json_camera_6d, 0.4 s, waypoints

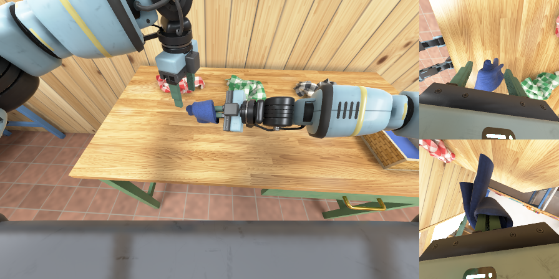R -17 -86 437, -92 -8 39, -8 100 1, 4. L -70 -131 403, 0 58 82, 36 -76 54, 70. Base. Head 0 55. Camera 1254, 0 -57 -82
{"right": {"position": [-0.017, -0.086, 0.437], "rotation": [0.390, 0.021, 0.921, -0.083, 0.996, 0.012], "gripper": 0.004}, "left": {"position": [-0.070, -0.131, 0.403], "rotation": [-0.934, -0.293, 0.206, 0.358, -0.764, 0.537], "gripper": 0.070}, "base": [0.000, 0.000, 0.000], "head": [0.001, 0.960]}

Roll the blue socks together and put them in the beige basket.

{"right": {"position": [-0.016, -0.086, 0.437], "rotation": [0.390, 0.014, 0.921, -0.084, 0.996, 0.020], "gripper": 0.002}, "left": {"position": [-0.070, -0.131, 0.403], "rotation": [-0.934, -0.293, 0.206, 0.358, -0.764, 0.537], "gripper": 0.070}, "base": [0.000, 0.000, 0.000], "head": [0.001, 0.960]}
